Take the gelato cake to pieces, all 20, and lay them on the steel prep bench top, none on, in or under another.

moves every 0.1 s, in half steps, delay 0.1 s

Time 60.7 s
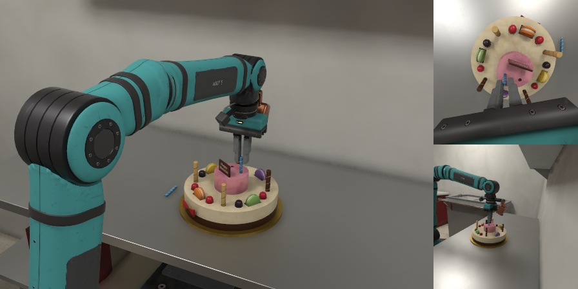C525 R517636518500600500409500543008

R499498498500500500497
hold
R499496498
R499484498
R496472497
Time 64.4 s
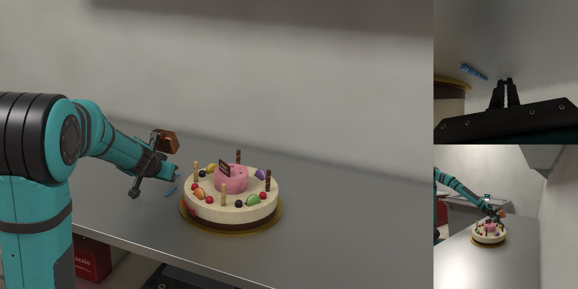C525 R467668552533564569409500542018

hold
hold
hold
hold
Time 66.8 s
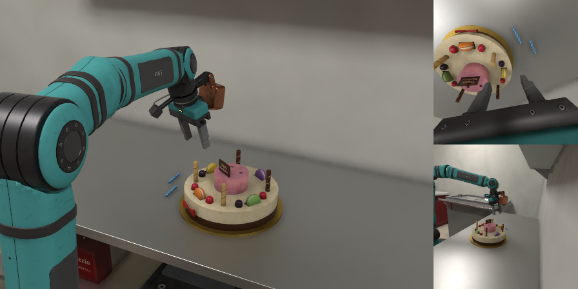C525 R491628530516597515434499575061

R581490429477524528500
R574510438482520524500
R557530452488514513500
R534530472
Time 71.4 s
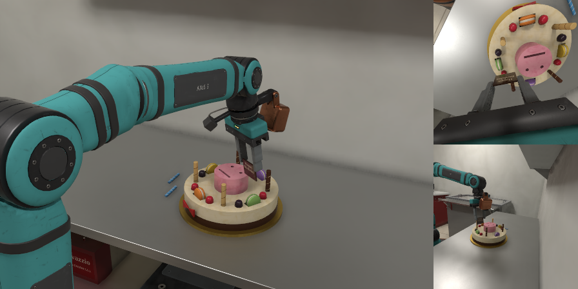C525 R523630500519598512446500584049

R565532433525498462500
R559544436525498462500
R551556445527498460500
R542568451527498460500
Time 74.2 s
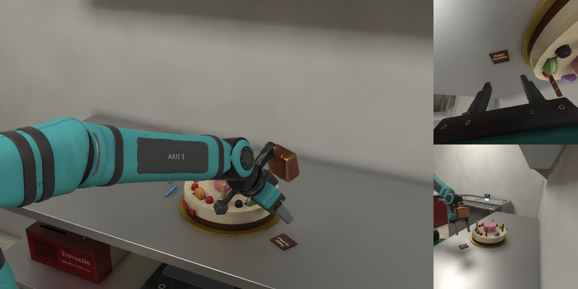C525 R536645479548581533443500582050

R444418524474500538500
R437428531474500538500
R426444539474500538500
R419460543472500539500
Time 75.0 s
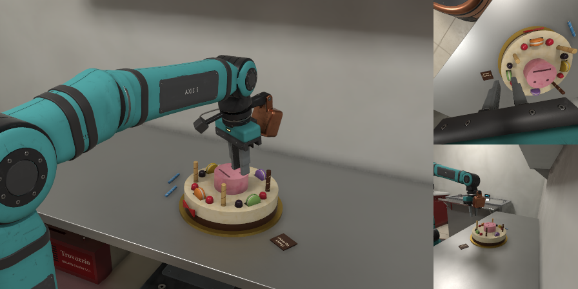C525 R513628491508600506442500582024

R474538513
R489520505
hold
hold
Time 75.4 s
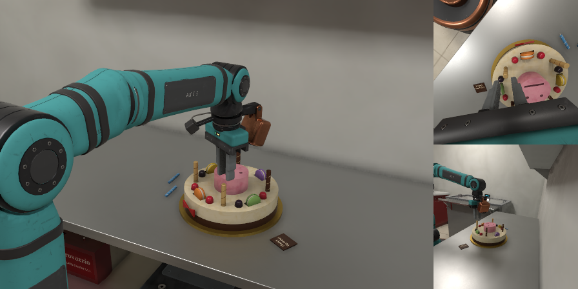C525 R506635496501600500443500582024

R498514499499500502500
R497530498
R497540498
R497538498500500500493
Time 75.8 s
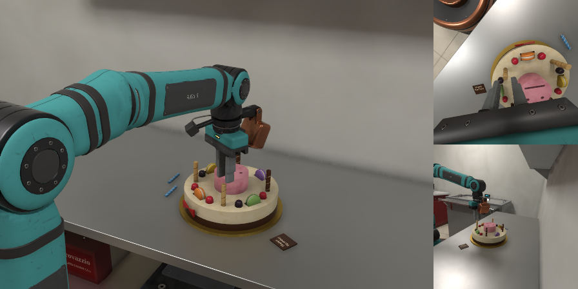C525 R506638496500600500443500582024

R498526499
R498512499500500500493
hold
R498500499500500500496
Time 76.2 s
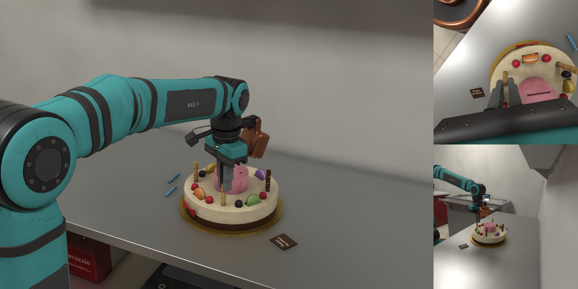C525 R506643496500600500443500582011

hold
R498500499500500500496
hold
R500496500
R501478498
R501458498
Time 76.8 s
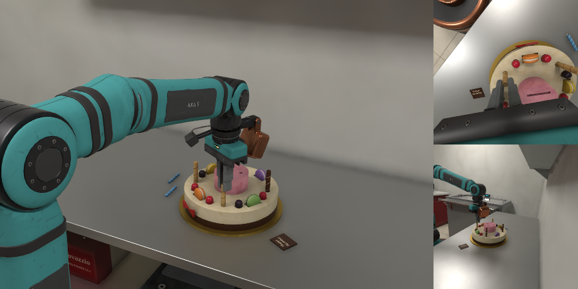C525 R506643496500600500443500582011

R500442497501500498500
R498440499
R498456499
hold
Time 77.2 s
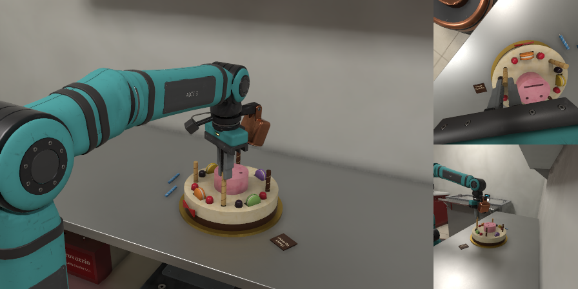C525 R506633496500600500443500582011

hold
hold
R503492471502500497500
R506488446507502490500
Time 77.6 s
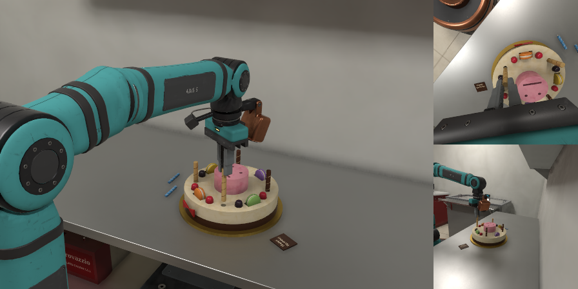C525 R506632496500600500443500582011

R511488432514506480500
R512496438521510470500
R513508446522512464500
R511516450522514462500
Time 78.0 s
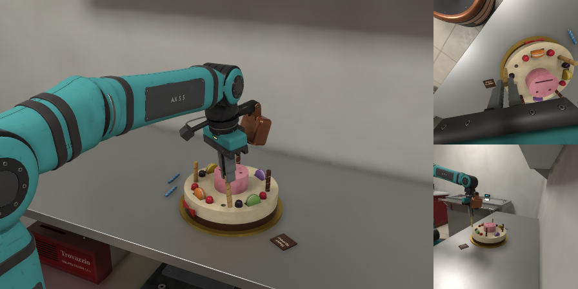C525 R508631485513599509446500584011

R510524454523514460500
R507532460524514460500
R507538467521512459500
R506542472520512458500
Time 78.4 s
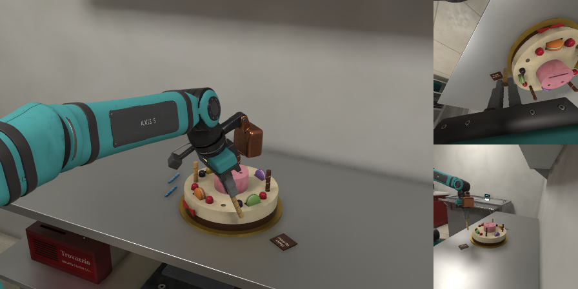C525 R510637476540589520455500589011

R505544478519512458500
R502546481520512459500
R502552486518512460500
R500556489516512463500
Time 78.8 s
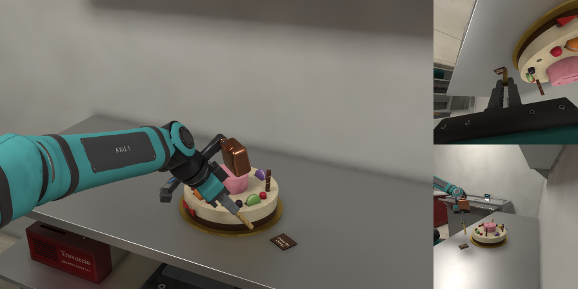C525 R511646473563573526462500593011

R495558491511508474500
R490556494
R486552492
R484548492
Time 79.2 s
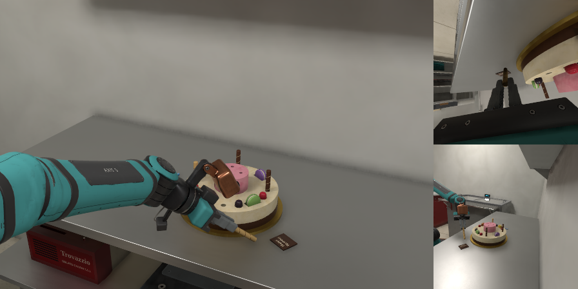C525 R510655472572564527465500594011

R484546492
R484546492
R485544494
R487538495
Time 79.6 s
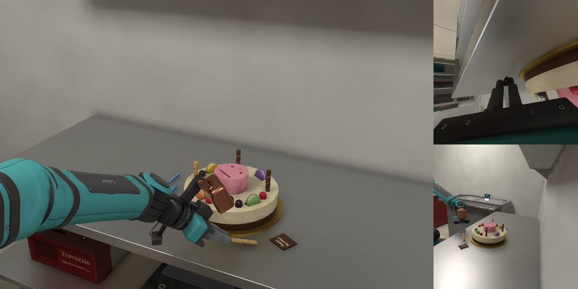C525 R507663471572564527465500594011

R491524497
R495510496499500502514
R497502497499500502513
hold
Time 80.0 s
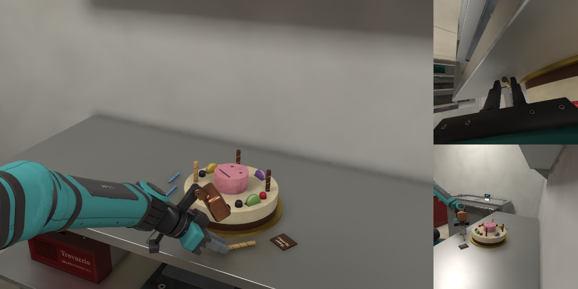C525 R506668470572564526466500594024

hold
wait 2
R505468504
R510440512498500506500
R519416528494500517500
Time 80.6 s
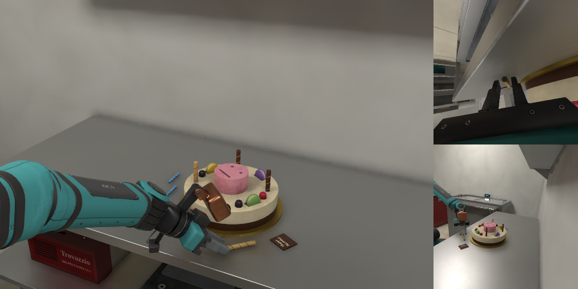C525 R506667470572565526465500594024

R529412543489500530500
R535418556486500538500
R539426561485500541500
R542434565484500543500
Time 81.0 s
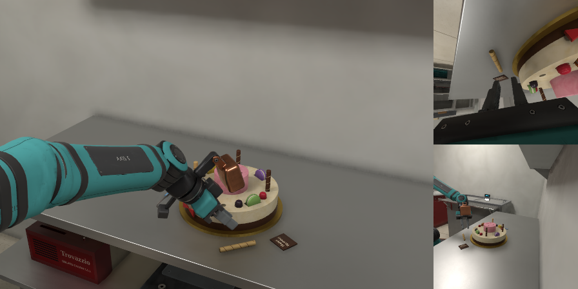C525 R511652477561576522466500594024

R543438567484500543500
R546444570486500544500
R548448573486500544500
R550454574484500543500
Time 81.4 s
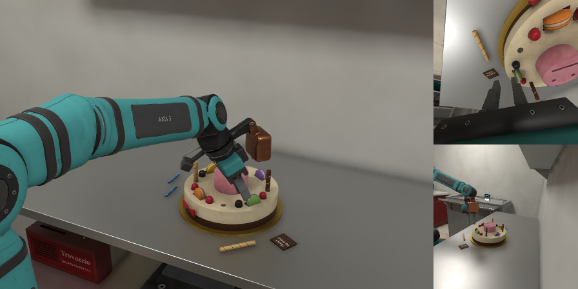C525 R520640491535593513466500594024

R551460576484500543500
R554468580485500541500
R554478580487500536500
R546498566491500524500
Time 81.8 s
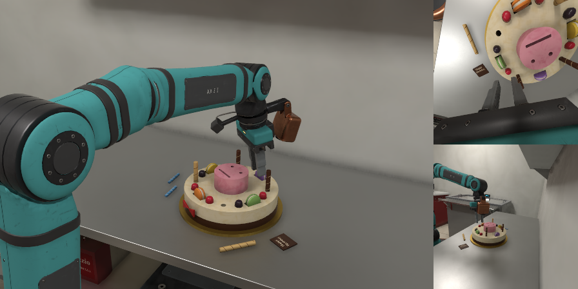C525 R528634503512599505466500594024

R532516546495500513500
R517516523
hold
R499500502500500500500
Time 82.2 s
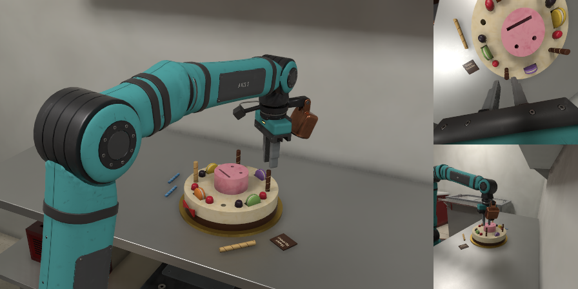C525 R535635513500600500465500594024

hold
hold
R498512499
R498526499
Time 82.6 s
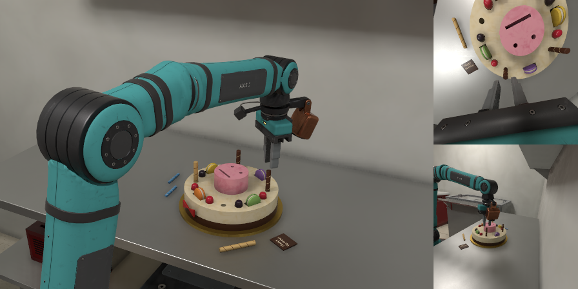C525 R535635514500600500465500594024

R498536499
R498534499500500500493
R498522499
R498510499500500500493
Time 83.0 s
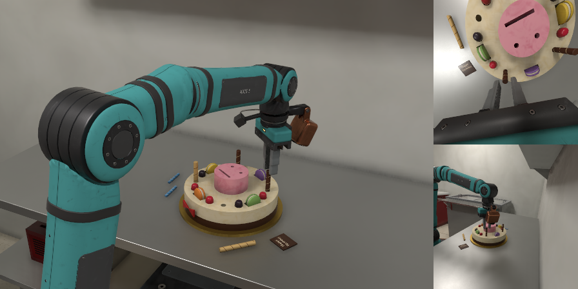C525 R535641514500600500465500594017

hold
R498498499500500500496
hold
R498498499500500500496
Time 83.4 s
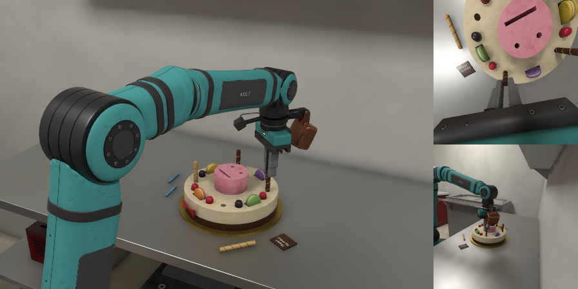C525 R535643514500600500465500594011

hold
R499494497
R499478497503500499500
R499456497
